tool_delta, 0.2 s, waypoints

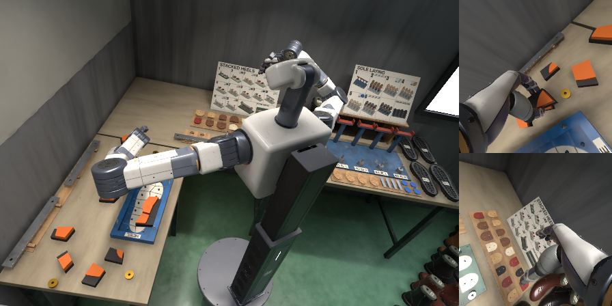R 312 689 1349, 0 100 0, -50 0 86, 96, tips 15 -12 123, 21 106 124, 4 106 125, -13 107 122, -28 104 102. L -330 970 872, 4 100 -2, 98 -4 -20, 36, tips 15 -21 124, 23 -72 126, 7 -72 125, -10 -43 56, -22 -42 51. Camera 1066, 11 68 73, 99 -16 0

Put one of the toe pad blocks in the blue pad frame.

R500500500 L501508499500500512485t501483497i499508498m500508498r500500500l500500500
